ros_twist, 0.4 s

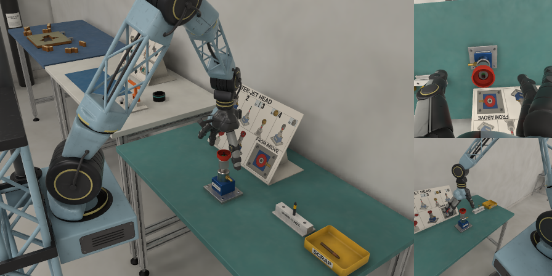R 583 152 978, 0 0 -100, 0 100 0, 152, tips 0 -92 176, 30 124 157, 0 90 178, -30 124 157. Camera -50 -953 1734, 40 78 -48, 89 -46 0

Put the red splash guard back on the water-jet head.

twist: {linear: {x: 0.000, y: 0.000, z: 0.007}, angular: {x: 0.00, y: 0.00, z: 0.00}}
gripper: {position: 0.152}
thumb: {thumb_x: 0.000, thumb_y: 0.000, thumb_z: 0.000}
index: {index_x: 0.000, index_y: 0.000, index_z: 0.000}
middle: {middle_x: 0.000, middle_y: 0.000, middle_z: 0.000}
ring: {ring_x: 0.000, ring_y: 0.000, ring_z: 0.000}
